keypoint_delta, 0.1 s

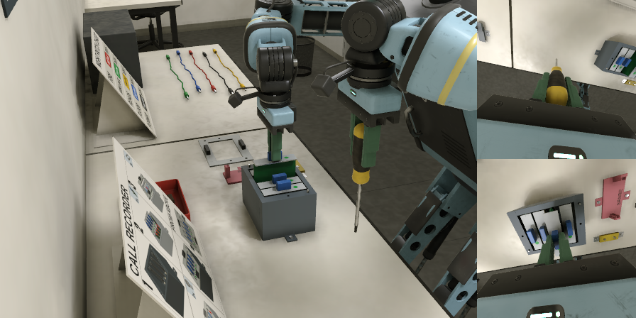R 61 543 1020, 0 100 0, -26 0 97, 11. L 183 390 721, 1 100 0, -26 0 97, 29. Base. Camera 702, -2 48 88, 100 4 0

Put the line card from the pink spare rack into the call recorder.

R501506500497500510503500489 L500500500508499472493499528 B500500500
